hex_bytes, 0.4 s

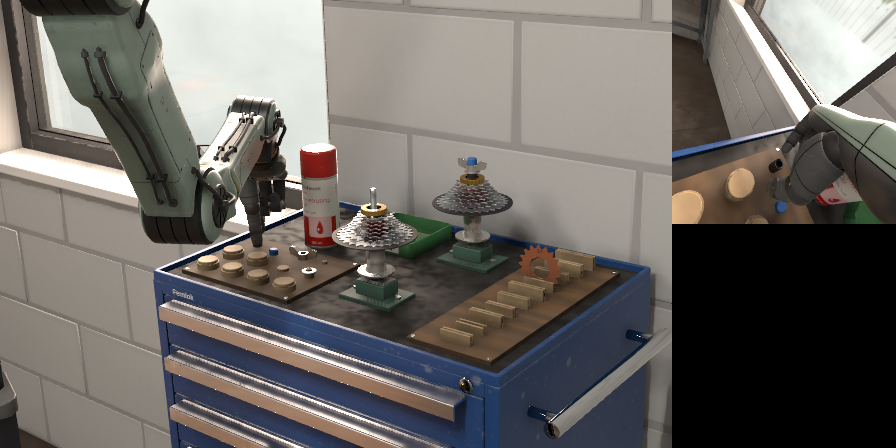R -166 629 1791, 0 100 0, 2 0 100, 29, tips 19 23 148, 19 89 150, 8 52 89, -14 48 79. Base. Camera 656, -2 33 94, 100 5 0

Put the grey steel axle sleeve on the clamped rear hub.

8177F9838800800800EAA8008B980181174E801800800800800800800800800800
